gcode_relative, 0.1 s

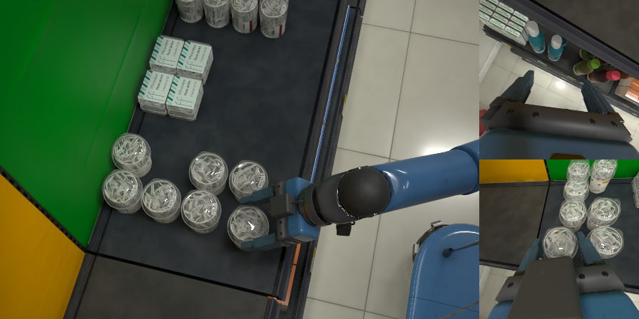R 713 156 102, 74 20 -64, 26 -97 0, 68. L 506 649 53, 47 12 -87, 30 -95 3, 94. Camera 636 446 1101, 11 -37 -92, -97 -24 -2

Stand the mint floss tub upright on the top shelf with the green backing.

T1 G91 G1 X-4.4 Y-5.7 Z18.5 A0.0 B0.0 C0.0 S58.5
T2 G91 G1 X-0.1 Y0.0 Z0.0
